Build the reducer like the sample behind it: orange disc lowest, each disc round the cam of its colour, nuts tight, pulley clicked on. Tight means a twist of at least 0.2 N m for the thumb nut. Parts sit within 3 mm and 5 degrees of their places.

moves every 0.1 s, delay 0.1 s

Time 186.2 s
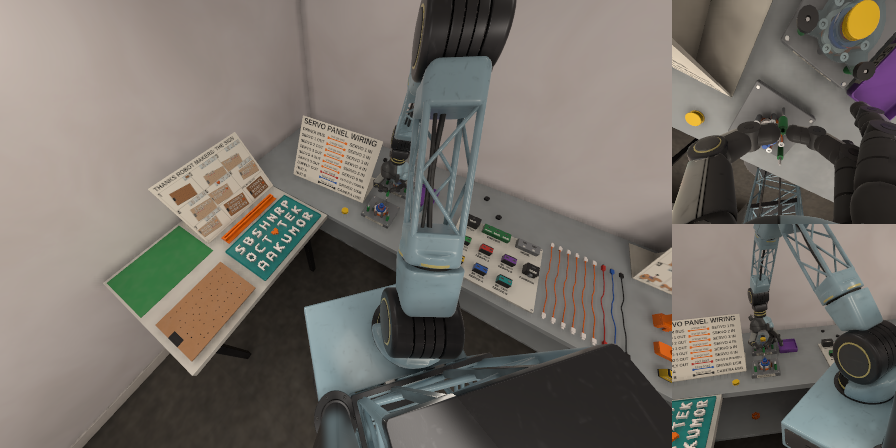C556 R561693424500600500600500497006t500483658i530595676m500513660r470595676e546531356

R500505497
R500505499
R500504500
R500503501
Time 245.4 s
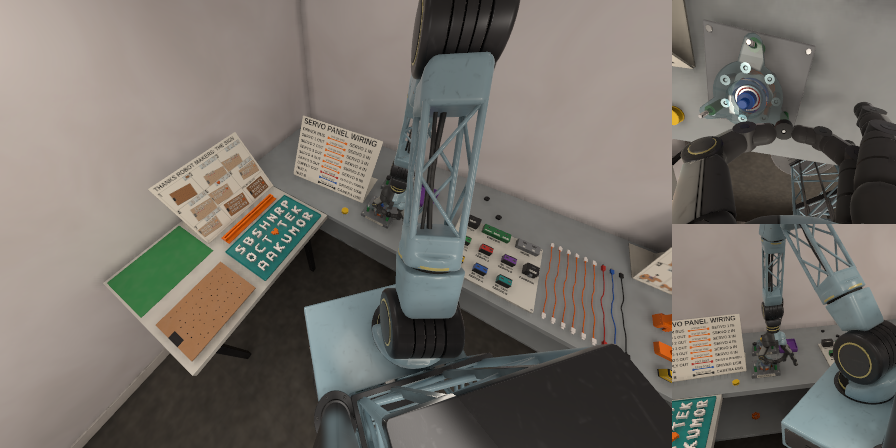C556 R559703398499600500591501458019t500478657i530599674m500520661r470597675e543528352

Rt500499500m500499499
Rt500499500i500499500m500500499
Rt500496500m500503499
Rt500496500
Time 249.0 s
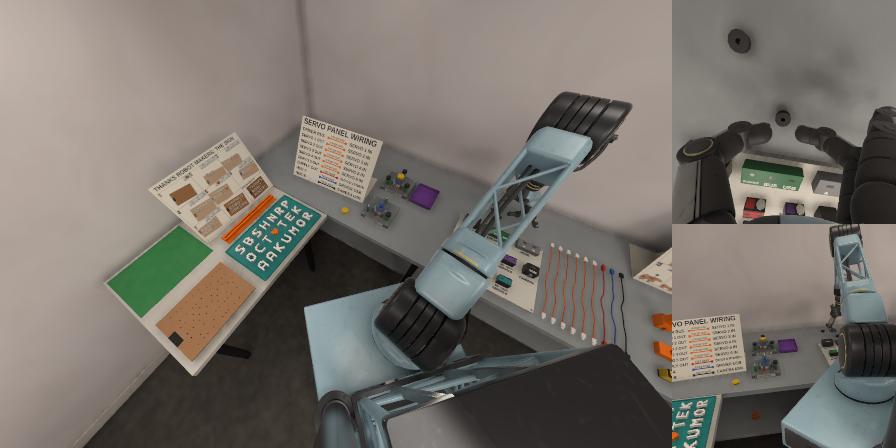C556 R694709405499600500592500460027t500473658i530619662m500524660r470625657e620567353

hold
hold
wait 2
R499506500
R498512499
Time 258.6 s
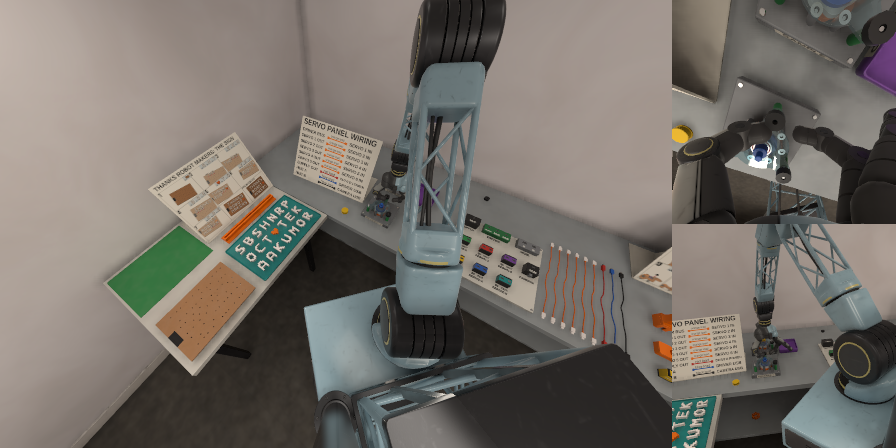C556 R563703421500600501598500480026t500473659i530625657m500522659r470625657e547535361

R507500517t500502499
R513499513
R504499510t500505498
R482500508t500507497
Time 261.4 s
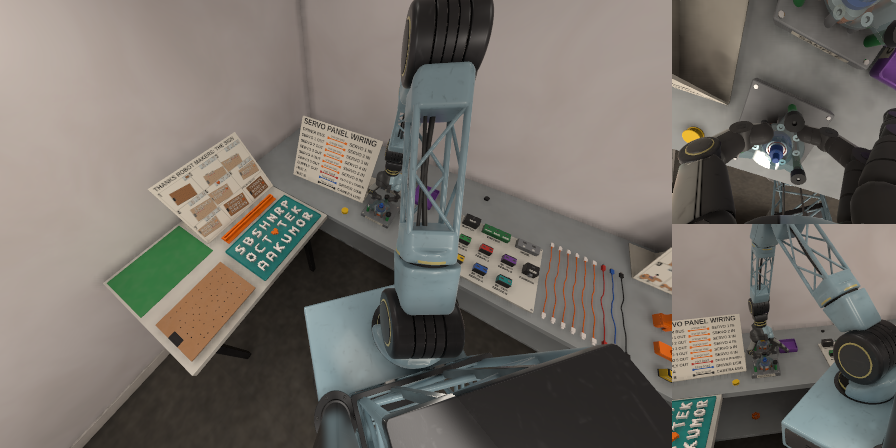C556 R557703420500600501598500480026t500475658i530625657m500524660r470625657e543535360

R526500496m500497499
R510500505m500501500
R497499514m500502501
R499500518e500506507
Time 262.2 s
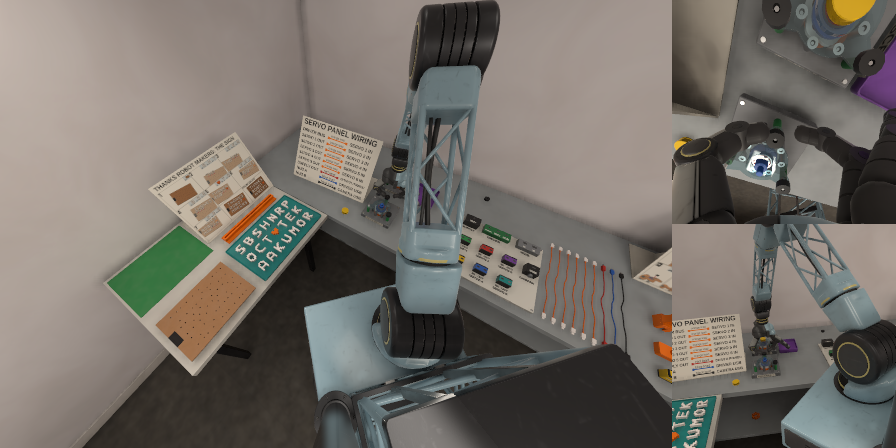C556 R564703427500600500598500480029t500471659i530625657m500523660r470625657e547538363

R475500503t500506498e486500501
R489500495t500501499
R502500487t500499500
R500500482m500496499
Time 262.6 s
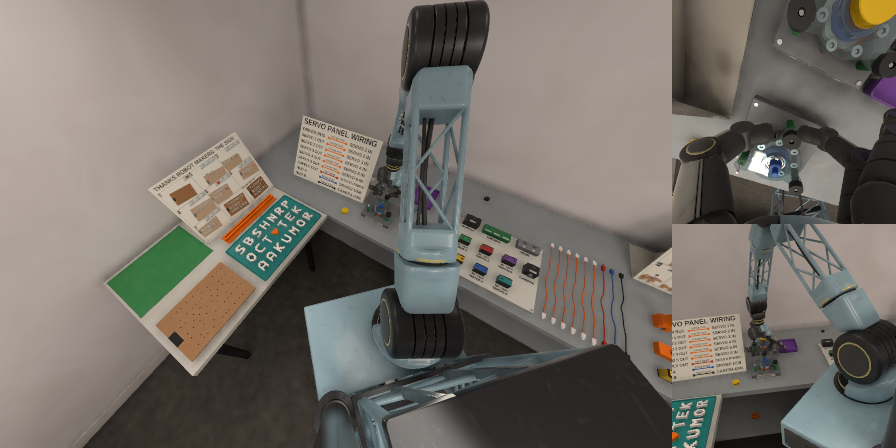C556 R559703425500600501598500480027t500475657i530625657m500526661r470625657e543537362

R493500483
R487500487m500495498
R498500490
R521499492m500494498
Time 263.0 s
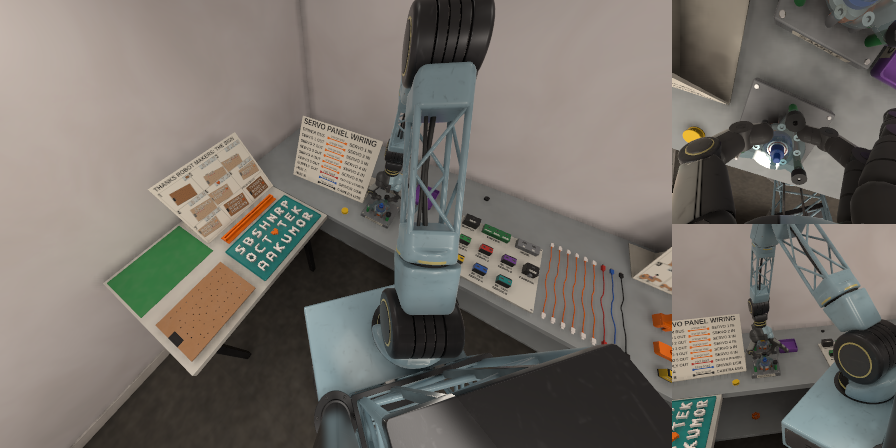C556 R557703420500600501598500480027t500474658i530625657m500524660r470625657e543535360

R527500497
R510500505m500501500
R497500513m500502501
R500500518
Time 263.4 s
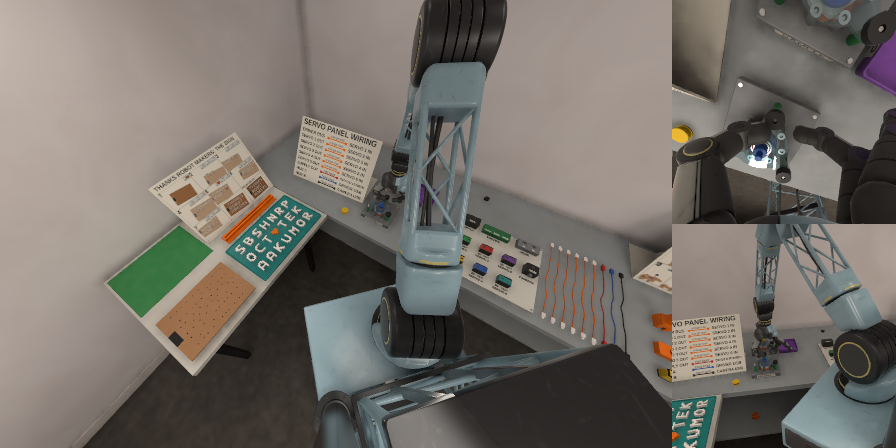C556 R563703421500600501598500480026t500473658i530625657m500522660r470625657e547535361

R507500517t500502499
R513500513
R509500509t500505499
R495500505t500507498
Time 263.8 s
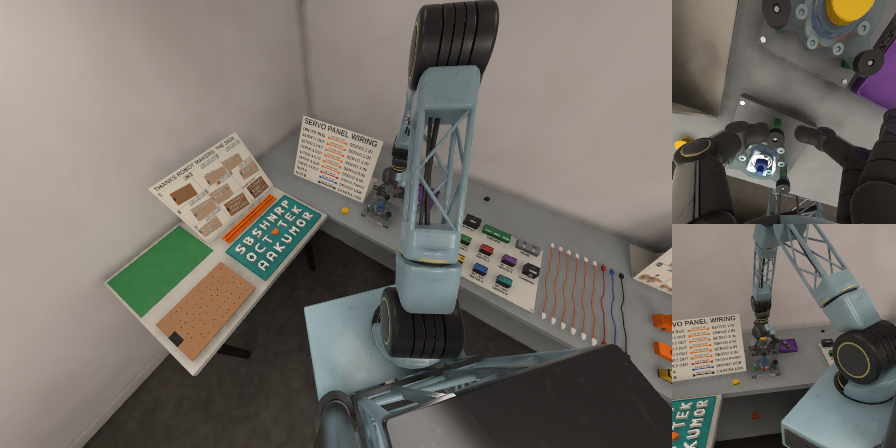C556 R565703427500600501598500480029t500470659i530625657m500523660r470625657e547538363

R488501503t500507498
R491500501
Rt500499500
hold
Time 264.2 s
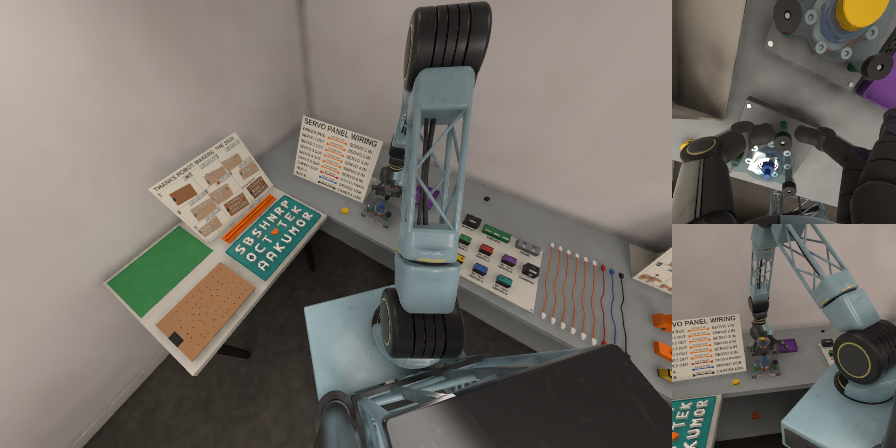C556 R562703427500600501598500480023t500476657i530625657m500523660r470625657e545538363

hold
hold
hold
R491500503
R484501504499500500500
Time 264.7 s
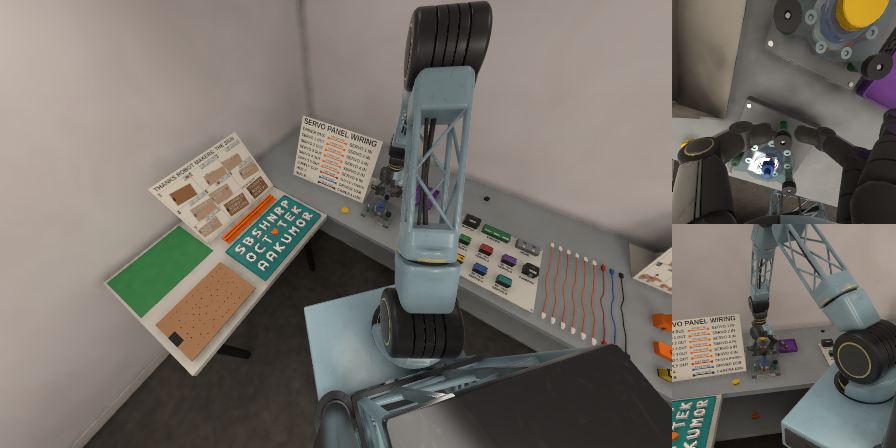C556 R561703427500600501598500479025t500474658i530625657m500523660r470625657e544538363

R491501497
R503500489
R503500483m500496499
R497501482
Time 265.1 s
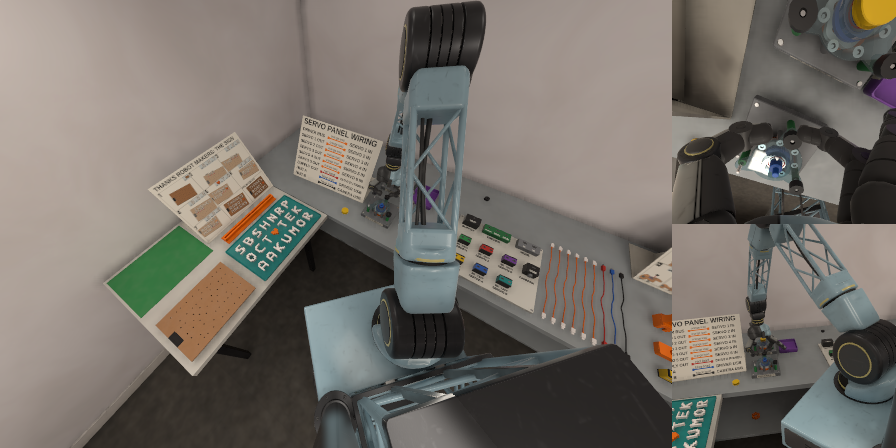C556 R559703426500600500598500480028t500474658i530625657m500526661r470625657e543537362

R490501486m500495498
R490500490
R508500491m500494498
R526499493m500494498e520498497
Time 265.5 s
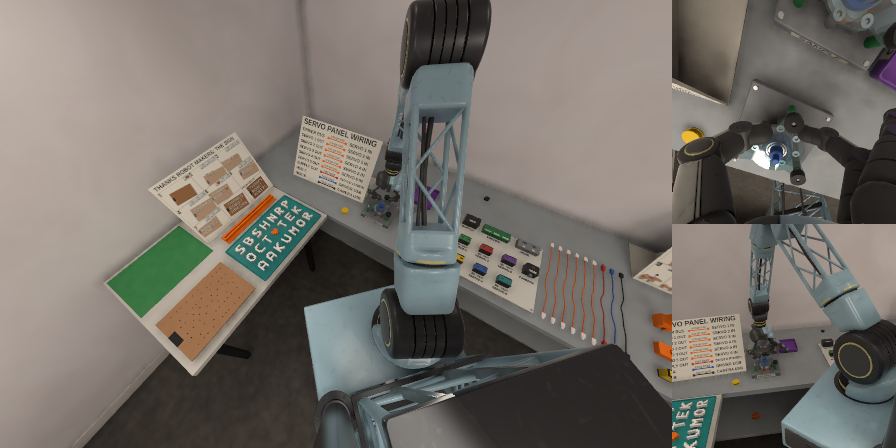C556 R557703420500600500598500480028t500474658i530625657m500525661r470624657e543535360

R520499500m500498499
R502500509m500501500
R497500517m500502501
R503500518t500502500
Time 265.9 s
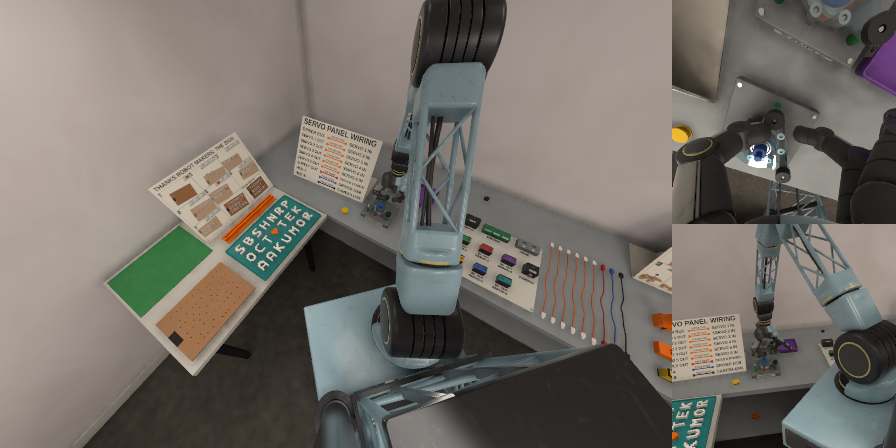C556 R563703421500600500598500480026t500473658i530625657m500522659r470625657e547536361

R511500514t500503500
R512500511t500504499
R494501509t500505498
R475501507t500506498
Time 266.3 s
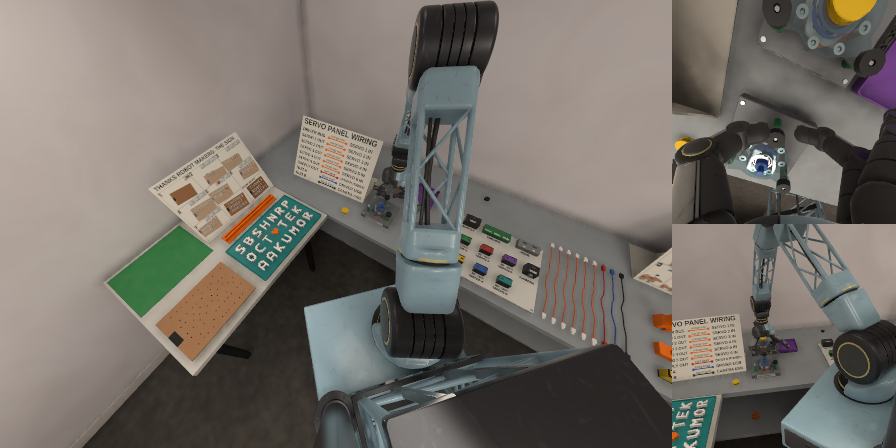C556 R565703427500600500598500480028t500472659i530625657m500523660r470625657e546538363

R479500499t500503499
R498499491t500499500
R503500483t500499500
R497500482
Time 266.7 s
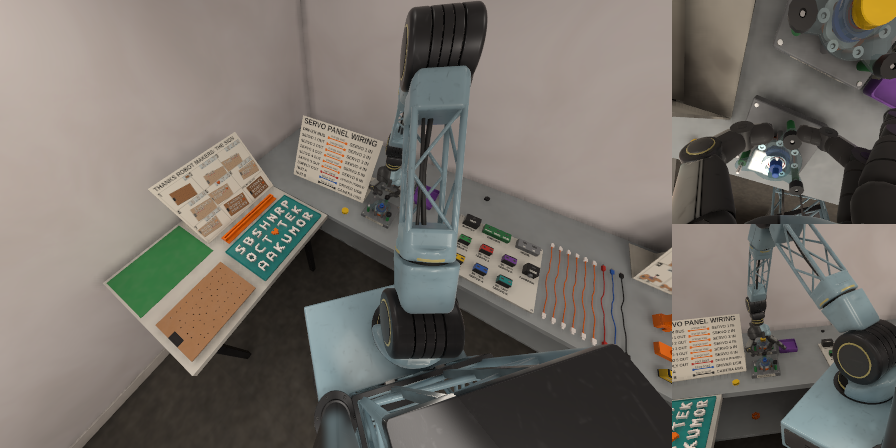C556 R559703426500600500598500480027t500475658i530625657m500526661r470624657e543537362

R490500485m500496498
R490500489m500495498
R508500491
R526500493m500494498
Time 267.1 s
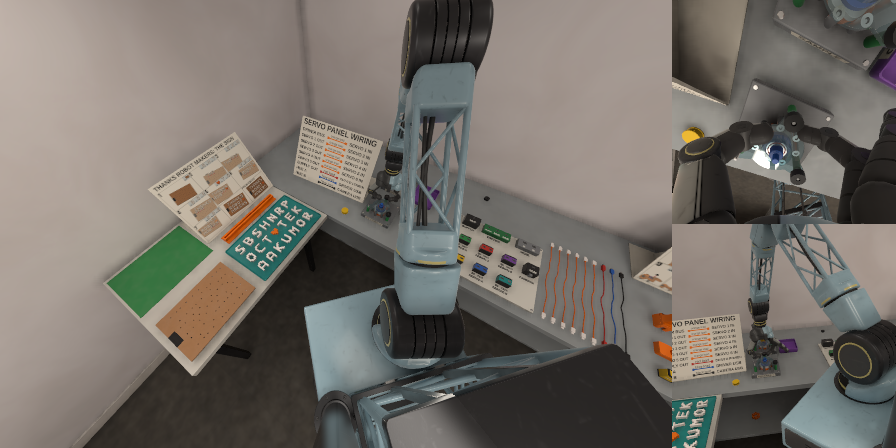C556 R557703420500600500598500480027t500475657i530625657m500525660r470624657e543535360

R521500500m500498499
R502500509m500501500
R498500517m500502501
R503500519
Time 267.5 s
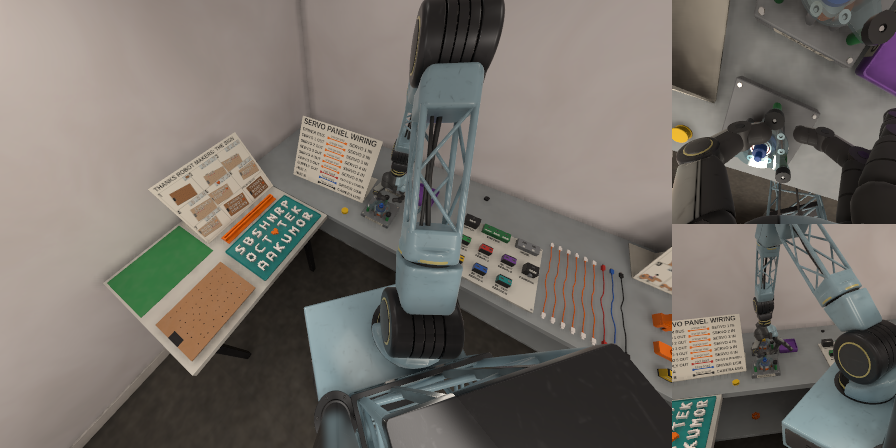C556 R563703421500600500598500480026t500473658i530625657m500522659r470624657e546536361

R510500515
R511500511t500504499
R493501509t500505499
R475501507t500506498e487502502
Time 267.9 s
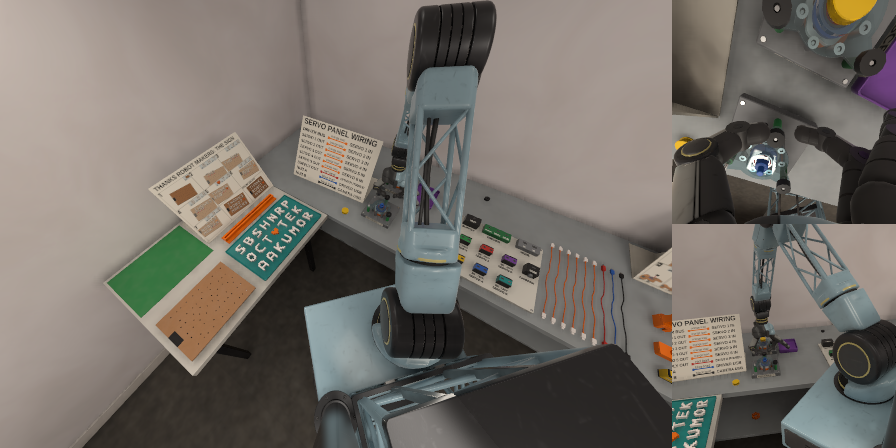C556 R565703427500600500598500479028t500472659i530625657m500523660r470624657e545538363

R480500499t500503499e492498498
R499499491t500500499
R503500484t500499501
R497500482m500496499
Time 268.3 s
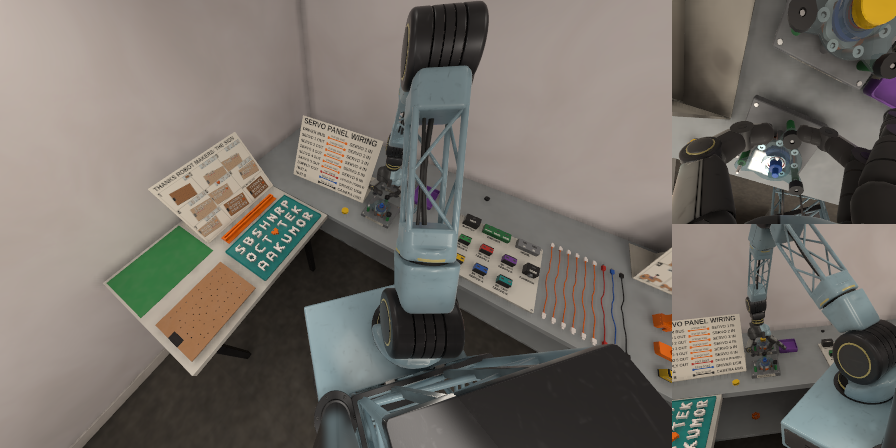C556 R559703426500600500598500480027t500475657i530625657m500526661r470624657e544537362

R490500485m500496498
R490500489m500495498
R508500491m500494498
R527500493m500494498
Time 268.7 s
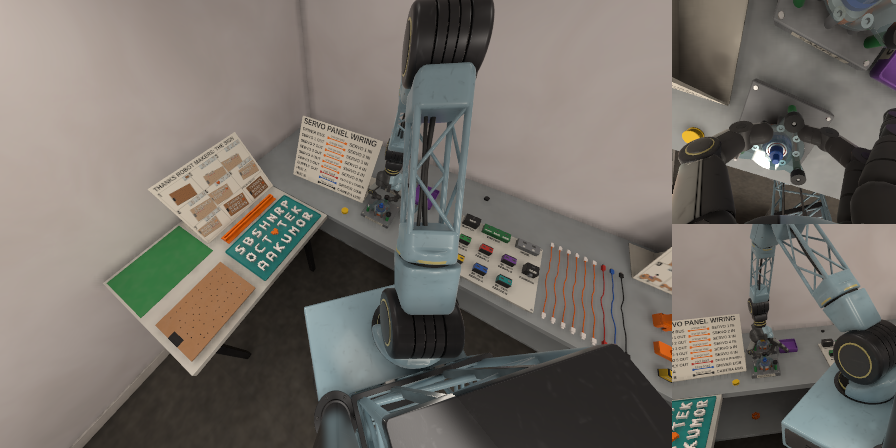C556 R557703420500600500598500480028t500474658i530625657m500526661r470624657e544535360

R521500500m500498499
R502500509m500501500
R497500517t500502499m500502501
R503500519
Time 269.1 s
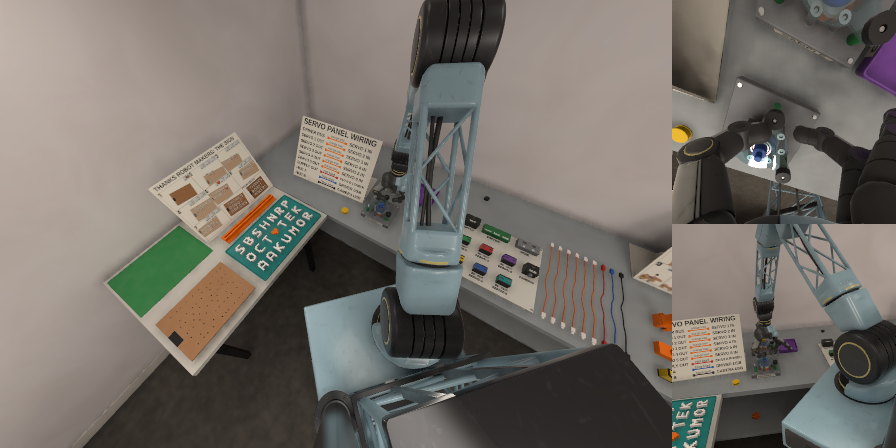C556 R563703421500600500598500480026t500473659i530625657m500522659r470624657e546536361

R511500515
R511500511t500504498
R493500508
R475500506t500506497
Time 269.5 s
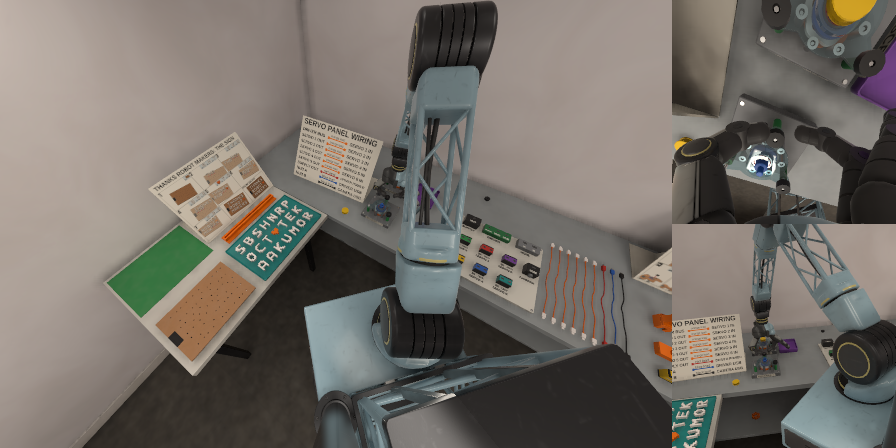C556 R565703427500600500598500480028t500471659i530625657m500523660r470624657e546538363

R479500499t500503499
R498500491t500500501
R503501484t500499501m500496499
R497500482
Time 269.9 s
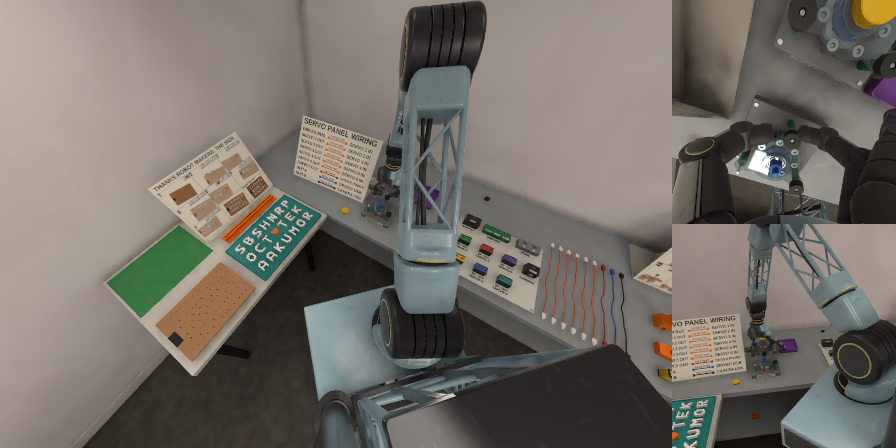C556 R559703426500600500598500480027t500475658i530625657m500526661r470624657e543537362

R490500486m500496498
R490500490m500495498
R508500491
R526499492m500494498
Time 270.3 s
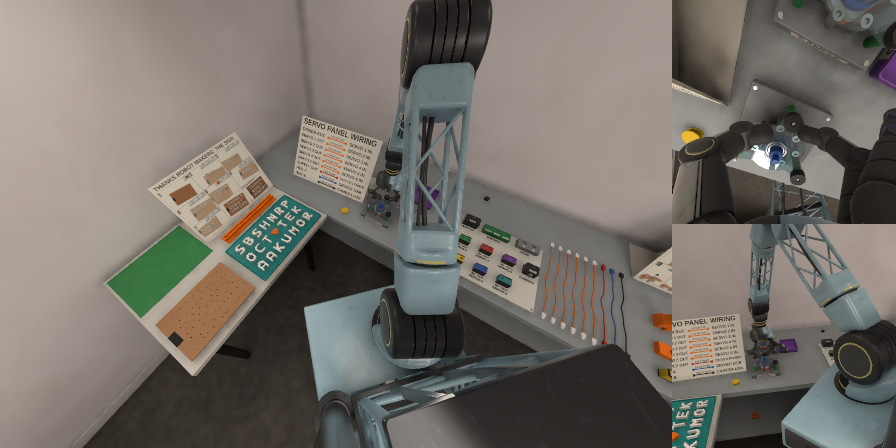C556 R557703420500600500598500480027t500475658i530625657m500526661r470624657e543535360

R520500500m500498499e515501500
R502500509m500501500e504504504
R498500518m500502501e497506507
R503500520e499507508
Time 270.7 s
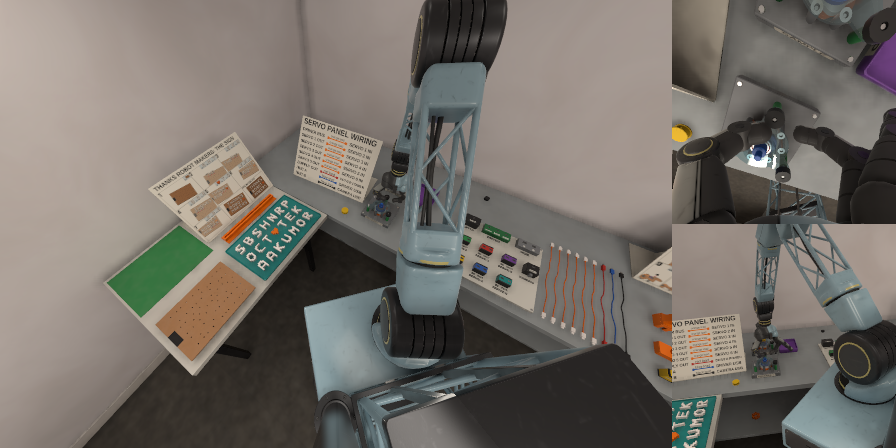C556 R563703421500600500598500480026t500473659i530625657m500522659r470624657e547536361

R510500515t500503499
R513500511
R503501507t500505498
R491501503500497500500
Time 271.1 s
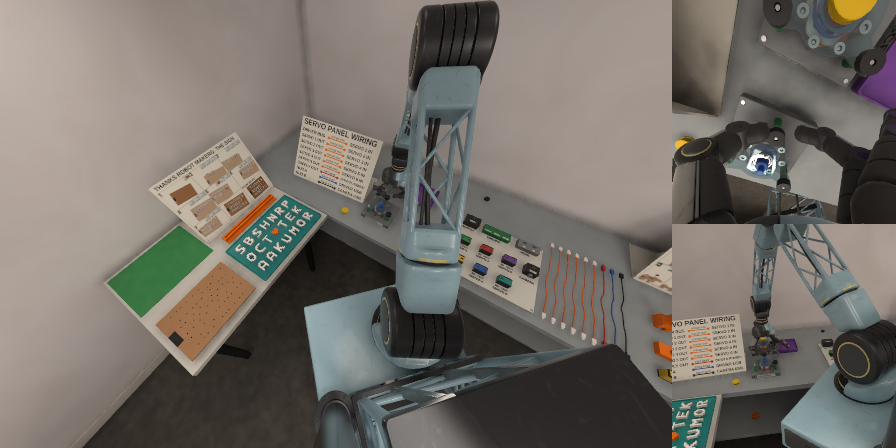C556 R565703427500600500598500480030t500470659i530625657m500523660r470624657e547538363

R487501494500481500500t500506498
R492501487500467499500t500502500
R498501490500475500500t500499500
R499501496500491500500
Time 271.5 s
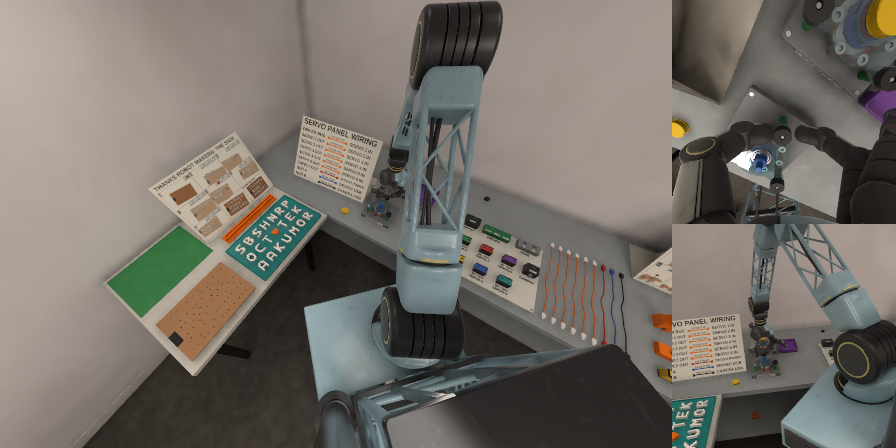C556 R561704424500600500599500511024t500476658i530625657m500523660r470624657e549537362

Rt500499500
hold
Rt500501500m500498500
Rt500505500m500495500
Rm500495500
